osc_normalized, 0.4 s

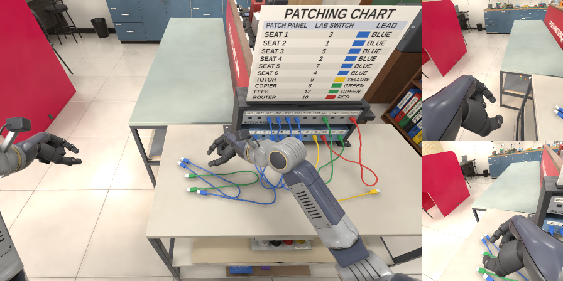R 495 3 1005, -6 70 -71, 100 9 0, 15, tips 15 25 124, 15 68 126, 6 43 74, -10 40 66, -22 39 60. L 456 372 1062, 28 -45 -85, -85 -53 0, 15, tips 15 -26 124, 15 -68 126, 6 -43 74, -10 -40 66, -21 -39 60. Base. Head 0 47. Camera 112 5 1493, 68 0 -73, 0 -100 0

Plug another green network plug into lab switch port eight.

[0.001, -0.002, 0.000, 0.000, 0.000, 0.000, 0.68, 0.000, 0.000, 0.000, 0.000, 0.000, 0.000, 0.000, 0.000, 0.000, 0.000, 0.000, 0.000, 0.000, 0.000, 0.000, 0.001, -0.002, 0.001, 0.000, 0.000, 0.000, 0.68, 0.000, 0.000, 0.000, 0.000, 0.000, 0.000, 0.000, 0.000, 0.000, 0.000, 0.000, 0.000, 0.000, 0.000, 0.000, -0.004, 0.167, 0.000, 0.000, 0.000]
